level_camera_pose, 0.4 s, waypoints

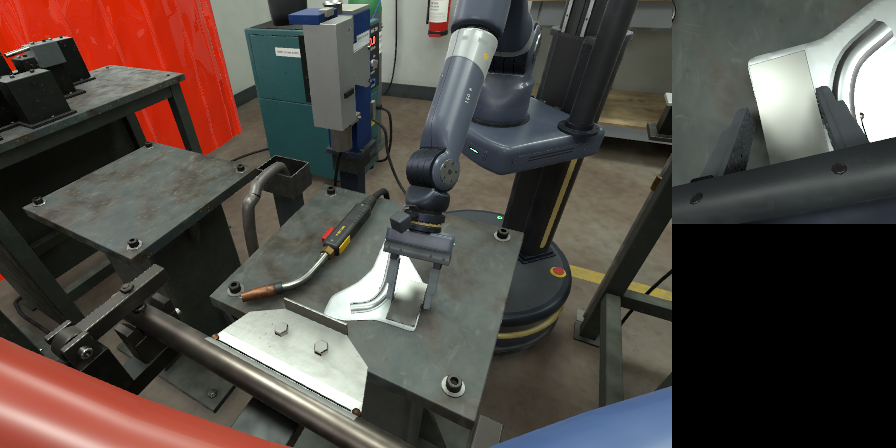R 93 508 428, -21 84 -50, -92 -1 38, 55. Camera 526, -4 62 79, 100 7 0
R523627357479584450408499538055

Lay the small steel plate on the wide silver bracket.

R523619359479583448407500537068
